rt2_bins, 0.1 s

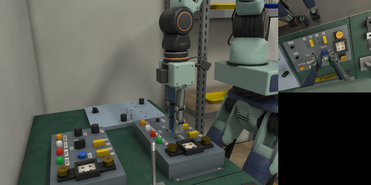R 422 160 75, 0 0 -100, 0 100 0, 20. Base. Camera 713 704 348, -31 -91 -28, -94 33 -3

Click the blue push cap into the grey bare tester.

0 128 128 127 128 128 128 255 128 128 128
